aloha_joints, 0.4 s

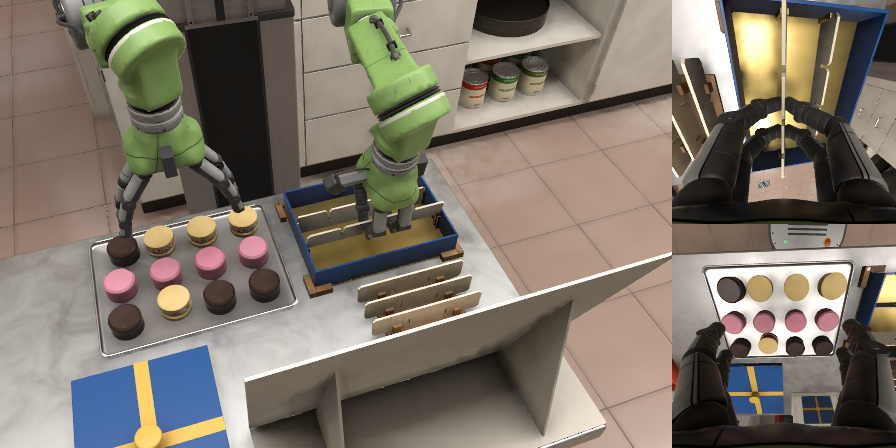R joints -12 -42 92 68 107 162 27, 400 -131 1011, 0 0 -100, -4 100 0, 126, tips 18 -74 147, 18 74 147, -18 74 147, -18 -74 147. L joints -8 -23 87 38 65 -150 73, 434 138 944, -21 -2 -98, -98 -4 21, 0, tips 18 5 146, 18 -7 145, -18 -7 145, -18 6 146. Torso joints 772. Base. Camera 1014 -100 1630, -64 19 -75, 28 96 1
[-0.134, -0.395, 1.513, 0.663, 1.134, -2.623, 1.275, 0.00, 0.018, 0.005, 0.146, 0.018, -0.007, 0.145, -0.018, -0.007, 0.145, -0.018, 0.006, 0.146, -0.208, -0.739, 1.605, 1.189, 1.872, 2.831, 0.468, 1.00, 0.018, -0.074, 0.147, 0.018, 0.074, 0.147, -0.018, 0.074, 0.147, -0.018, -0.074, 0.147, 0.772, 0.000, 0.000, 0.000]

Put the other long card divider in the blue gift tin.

[-0.145, -0.502, 1.466, 0.875, 1.030, -2.517, 1.194, 0.00, 0.018, -0.017, 0.132, 0.018, 0.024, 0.125, -0.018, 0.024, 0.125, -0.018, -0.026, 0.125, -0.209, -0.741, 1.607, 1.190, 1.871, 2.831, 0.468, 1.00, 0.018, -0.074, 0.147, 0.018, 0.074, 0.147, -0.018, 0.074, 0.147, -0.018, -0.074, 0.147, 0.772, 0.000, 0.000, 0.000]
